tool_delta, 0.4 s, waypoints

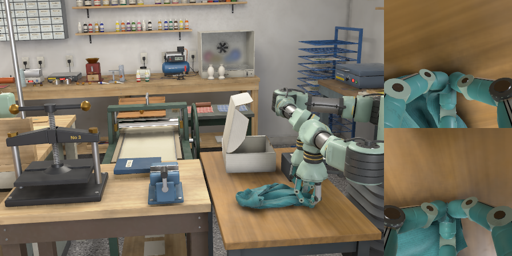R 370 610 1337, 0 100 -6, 79 -4 -61, 2, tips 0 -10 144, 8 3 143, -8 4 143. L 362 609 1236, -1 100 5, 24 5 -97, 1, tips 0 9 144, 7 -3 144, -7 -4 143. Base. Camera 622, -1 27 96, 100 3 0

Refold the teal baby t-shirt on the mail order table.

R499497492500500504512t500519488i476487481m524486481 L498504491500500501518t500480487i474514479m524514480 B500500500
